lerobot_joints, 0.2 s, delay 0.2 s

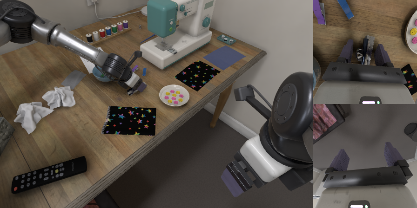R joints -34 133 30 102 122 -69 138, 507 -353 269, 5 3 -100, 95 -30 4, 94. L joints 91 31 -117 87 -126 49 77, 662 180 21, 56 0 -83, 0 -100 0, 57. Torso joints 290. Base. Camera 284 -330 590, 47 48 -74, 73 -69 2
{"right_j1.pos": -34.4, "right_j2.pos": 133.0, "right_j3.pos": 30.1, "right_j4.pos": 102.2, "right_j5.pos": 122.2, "right_j6.pos": -69.0, "right_j7.pos": 138.3, "right_grip.pos": 100, "left_j1.pos": 90.5, "left_j2.pos": 31.2, "left_j3.pos": -116.6, "left_j4.pos": 87.4, "left_j5.pos": -125.6, "left_j6.pos": 49.3, "left_j7.pos": 76.6, "left_grip.pos": 61, "t1.pos": 290.1, "forward.pos": 0.0, "left.pos": 0.0, "turn_left.pos": 0.0}

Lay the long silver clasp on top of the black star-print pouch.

{"right_j1.pos": -34.3, "right_j2.pos": 133.0, "right_j3.pos": 30.1, "right_j4.pos": 102.2, "right_j5.pos": 122.2, "right_j6.pos": -69.0, "right_j7.pos": 138.3, "right_grip.pos": 100, "left_j1.pos": 90.4, "left_j2.pos": 31.2, "left_j3.pos": -116.6, "left_j4.pos": 87.6, "left_j5.pos": -125.8, "left_j6.pos": 49.4, "left_j7.pos": 76.9, "left_grip.pos": 39, "t1.pos": 289.9, "forward.pos": 0.0, "left.pos": 0.2, "turn_left.pos": 0.0}
